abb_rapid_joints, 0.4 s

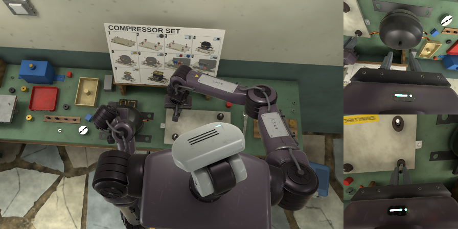R joints 66 -3 -96 64 -75 -19 155, 429 77 80, 0 0 -100, -1 100 0, 11. L joints -22 -8 10 139 43 -92 -56, 359 311 211, 41 0 -91, 0 100 0, 44. Torso joints 901. Base. Camera -20 76 1339, 32 2 -95, 6 -100 0
T_ROB_R: MoveAbsJ [65.9,-3.3,-96.3,63.8,-74.5,-19.5,155.5], vmax, fine, tool0;
T_ROB_R: g_MoveTo 11.0;
T_ROB_L: MoveAbsJ [-22.4,-8.1,9.8,138.8,43.2,-92.4,-55.6], vmax, fine, tool0;
T_ROB_L: g_MoveTo 44.3;
Set_torso [901.0];
Set_base [0.0,0.0,0.0];

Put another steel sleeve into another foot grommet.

T_ROB_R: MoveAbsJ [64.9,-3.9,-97.1,61.8,-72.9,-19.5,153.9], vmax, fine, tool0;
T_ROB_R: g_MoveTo 8.5;
T_ROB_L: MoveAbsJ [-22.1,-7.8,9.8,138.6,43.1,-92.6,-55.3], vmax, fine, tool0;
Set_base [0.2,0.1,0.0];
